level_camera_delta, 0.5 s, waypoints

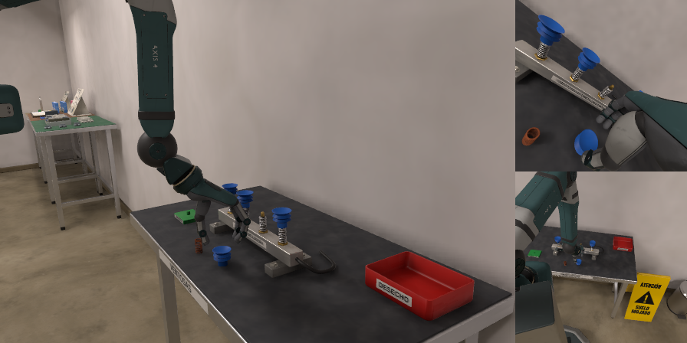R -93 351 840, 0 100 0, 97 0 24, 51, tips 15 14 124, 21 79 125, 4 80 125. Base. Camera 415, -1 24 97, 100 4 0

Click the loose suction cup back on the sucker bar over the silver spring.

R499533499500500500501t500500500m500500500
